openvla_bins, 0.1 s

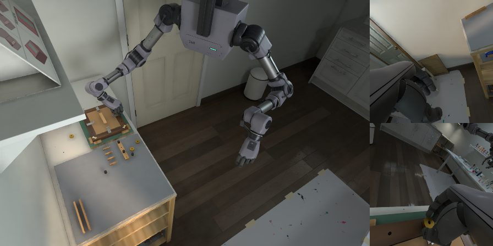R -438 -70 1486, -4 68 74, 99 13 -6, 20, tips 15 28 124, 22 63 125, 5 61 126, -11 40 66, -27 38 59. L 274 185 1139, -9 68 73, 47 -62 63, 34, tips 15 -23 124, 23 -71 125, 5 -71 125, -11 -40 66, -27 -38 60. Base. Camera 1142, 8 -67 -73

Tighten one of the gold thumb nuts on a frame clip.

128 128 129 125 154 157 7 128 129 128 128 128 128 128 127 128 128 128 128 128 128 128 128 128 128 128 128 128 90 128 128 128 128 128 128 128 128 128 128 128 128 128 128 128 128 128 128
